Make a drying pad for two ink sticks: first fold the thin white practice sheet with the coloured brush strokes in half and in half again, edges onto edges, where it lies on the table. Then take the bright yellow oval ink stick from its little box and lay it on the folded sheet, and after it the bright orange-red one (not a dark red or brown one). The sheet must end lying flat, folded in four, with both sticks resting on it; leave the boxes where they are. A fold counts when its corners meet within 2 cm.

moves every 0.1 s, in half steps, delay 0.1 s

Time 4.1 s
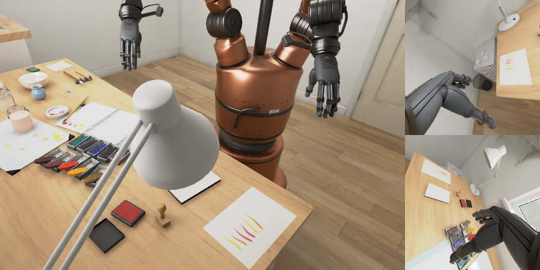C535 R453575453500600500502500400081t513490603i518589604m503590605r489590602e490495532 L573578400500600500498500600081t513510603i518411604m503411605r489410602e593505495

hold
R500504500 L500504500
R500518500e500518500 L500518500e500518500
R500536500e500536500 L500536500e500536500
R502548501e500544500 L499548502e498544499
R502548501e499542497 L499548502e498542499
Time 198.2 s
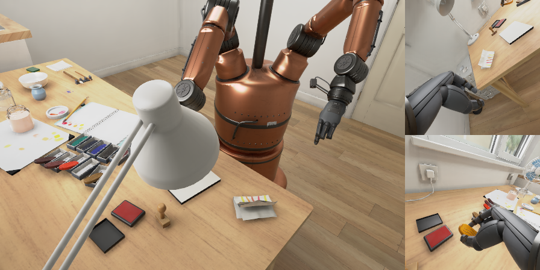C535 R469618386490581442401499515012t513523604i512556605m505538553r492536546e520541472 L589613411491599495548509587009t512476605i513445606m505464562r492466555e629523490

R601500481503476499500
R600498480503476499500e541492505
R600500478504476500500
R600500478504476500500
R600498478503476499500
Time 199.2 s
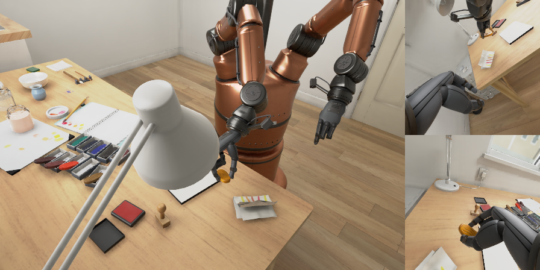C535 R523620375515584448404500473012t513523604i512556605m505538553r492536546e536542472 L589613411491599495548509587009t512476605i513445606m505464562r492466555e629523490

R550536491
R526536495500498500500
R510526497
hold
hold
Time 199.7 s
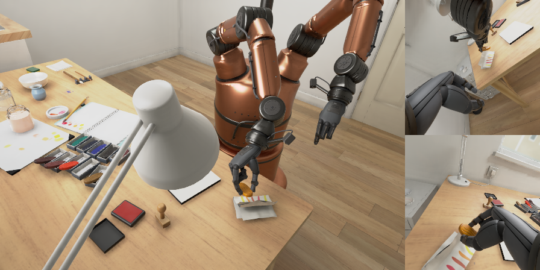C535 R535629372517585449405500468012t513523604i512556605m505538553r492536546e542550469 L589613411491599495548509587009t512476605i513445606m505464562r492466555e629523490

hold
R499500502
R499510502
R500520500503500499500
R500524494504500500500
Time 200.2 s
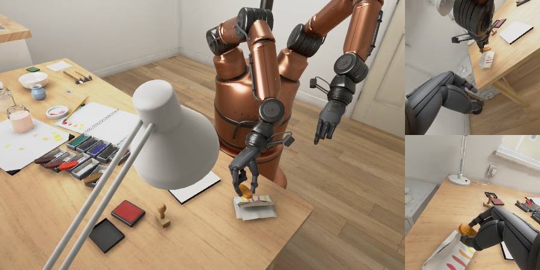C535 R535631372517585450405500468012t513523604i512556605m505538553r492536546e542551468 L589613411491599495548509587009t512476605i513445606m505464562r492466555e629523490

R502522490506500502500
R504522489507500503500
R503522486511500504500
R501520487515500506500
R502518488517500506500
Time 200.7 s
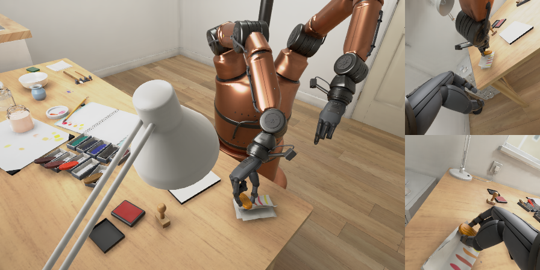C535 R535637369514590458405500468012t513523604i512556605m505538553r492536546e539561464 L589613411491599495548509587009t512476605i513445606m505464562r492466555e629523490

R502516490519500505500
R501516492518500505500
R500510496509500504500
hold
hold
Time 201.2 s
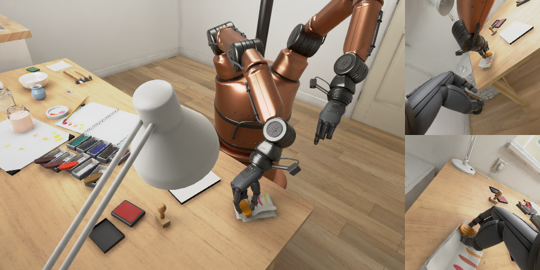C535 R535641368511594469405500469012t513523604i512556605m505538553r492536546e539572462 L589613411491599495548509587009t512476605i513445606m505464562r492466555e629523490

hold
hold
R501502498504498501500
R503506497507498503500
R503510499
R502508501
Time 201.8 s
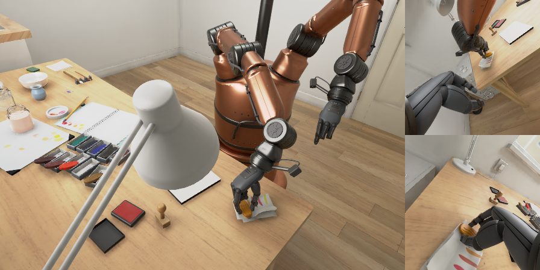C535 R536642367510595472405500468012t513523604i512556605m505538553r492536546e539577462 L589613411491599495548509587009t512476605i513445606m505464562r492466555e629523490

R500498500
hold
R500496500
hold
hold
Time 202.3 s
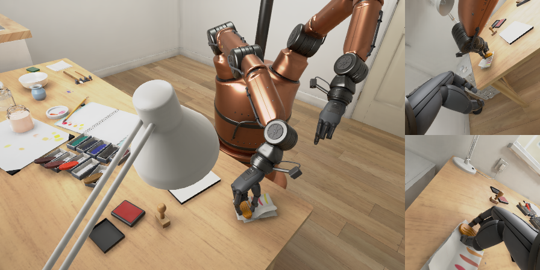C535 R536642367510595472405500468012t513523604i512556605m505538553r492536546e539577462 L589613411491599495548509587009t512476605i513445606m505464562r492466555e629523490

hold
Ri502489497
Rt500508498i501492498m500500502r500499502
Rt500500499i501500500m500500505r500499504
Rt500494500i500506500m500499508r500498508
Rt500493500i500507500m500499507
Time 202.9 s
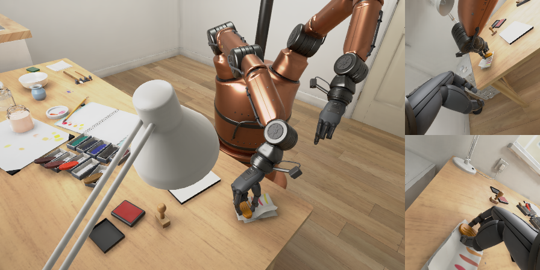C535 R536642367510595472405500468013t513521604i513557605m505538556r492535549e539577462 L589613411491599495548509587009t512476605i513445606m505464562r492466555e629523490

Rt500494501i500506500
Ri500502500m500500502r500500502
Rt500499500
hold
hold
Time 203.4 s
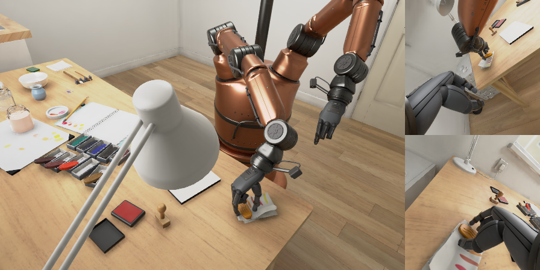C535 R536642367510595472405500468022t512515604i513563605m505537562r492534555e539577462 L589613411491599495548509587009t512476605i513445606m505464562r492466555e629523490

hold
hold
hold
R500498500
R500496500
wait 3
R499486502
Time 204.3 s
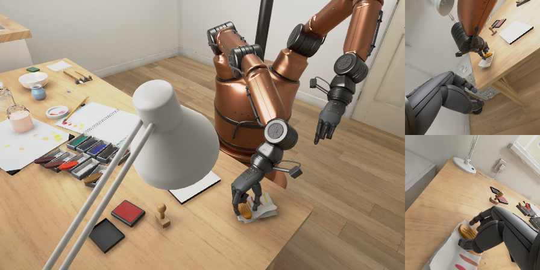C535 R536642367510595472405500468022t512515604i513563605m505537562r492534555e539576462 L589613411491599495548509587009t512476605i513445606m505464562r492466555e629523490

R499470502
R497454501
R493446502500502500500
R478442509500504500500
R459442517497508501500
